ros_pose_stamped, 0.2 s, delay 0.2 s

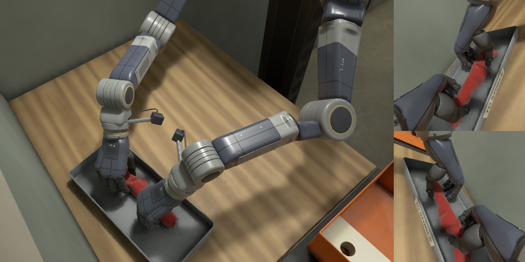R 672 26 844, 0 1 -100, 84 54 1, 25, tips 23 27 124, 22 73 128, 3 62 126, -13 55 121, -28 58 109. L 671 147 842, 0 0 -100, -86 52 0, 25, tips 23 -26 124, 22 -72 127, 4 -62 126, -12 -56 122, -28 -58 110. Base. Camera 792 438 1574, -40 -43 -81, -69 72 -5
right_pose: {position: {x: 0.6718, y: 0.0257, z: 0.8438}, orientation: {x: -0.477, y: -0.879, z: -0.005, w: 0.002}}
right_gripper: {position: 0.0253}
right_thumb: {thumb_x: 0.0234, thumb_y: 0.0269, thumb_z: 0.1244}
right_index: {index_x: 0.0217, index_y: 0.0725, index_z: 0.1275}
right_middle: {middle_x: 0.0033, middle_y: 0.0618, middle_z: 0.1256}
right_ring: {ring_x: -0.0126, ring_y: 0.0553, ring_z: 0.1214}
right_little: {little_x: -0.0279, little_y: 0.0577, little_z: 0.1094}
left_pose: {position: {x: 0.6713, y: 0.1470, z: 0.8421}, orientation: {x: 0.491, y: -0.871, z: 0.003, w: 0.000}}
left_gripper: {position: 0.0253}
left_thumb: {thumb_x: 0.0226, thumb_y: -0.0265, thumb_z: 0.1245}
left_index: {index_x: 0.0221, index_y: -0.0719, index_z: 0.1268}
left_middle: {middle_x: 0.0037, middle_y: -0.0617, middle_z: 0.1257}
left_ring: {ring_x: -0.0122, ring_y: -0.0562, ring_z: 0.1218}
left_little: {little_x: -0.0276, little_y: -0.0585, little_z: 0.1095}
base: {forward: 0.0000, left: 0.0000, turn_left: 0.000}

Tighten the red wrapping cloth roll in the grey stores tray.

right_pose: {position: {x: 0.6732, y: 0.0152, z: 0.8420}, orientation: {x: -0.478, y: -0.879, z: -0.002, w: 0.001}}
right_gripper: {position: 0.0119}
right_thumb: {thumb_x: 0.0152, thumb_y: 0.0321, thumb_z: 0.1235}
right_index: {index_x: 0.0206, index_y: 0.0579, index_z: 0.1245}
right_middle: {middle_x: 0.0043, middle_y: 0.0569, middle_z: 0.1247}
right_ring: {ring_x: -0.0126, ring_y: 0.0543, ring_z: 0.1214}
right_little: {little_x: -0.0279, little_y: 0.0567, little_z: 0.1094}
left_pose: {position: {x: 0.6706, y: 0.1556, z: 0.8415}, orientation: {x: 0.491, y: -0.871, z: -0.001, w: -0.001}}
left_gripper: {position: 0.0102}
left_thumb: {thumb_x: 0.0156, thumb_y: -0.0370, thumb_z: 0.1220}
left_index: {index_x: 0.0209, index_y: -0.0571, index_z: 0.1236}
left_middle: {middle_x: 0.0038, middle_y: -0.0580, middle_z: 0.1245}
left_ring: {ring_x: -0.0122, ring_y: -0.0560, ring_z: 0.1218}
left_little: {little_x: -0.0275, little_y: -0.0584, little_z: 0.1095}
